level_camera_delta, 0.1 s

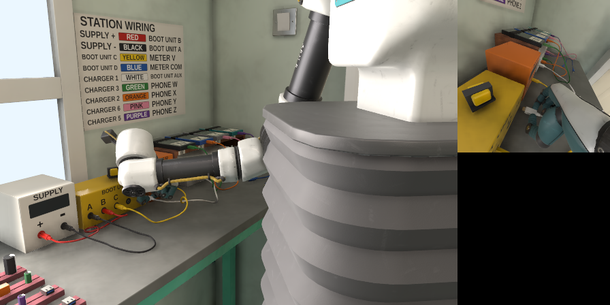R -198 340 907, -27 93 26, 56 -7 83, 2, tips 19 34 105, 19 58 109, 7 45 64, -10 43 57, -22 41 51. Base. Camera 361, 0 23 97, 100 0 0

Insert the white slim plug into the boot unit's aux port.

R498503502500500500498t500502499i501496498m500500500r500500499l500501499 B500500500
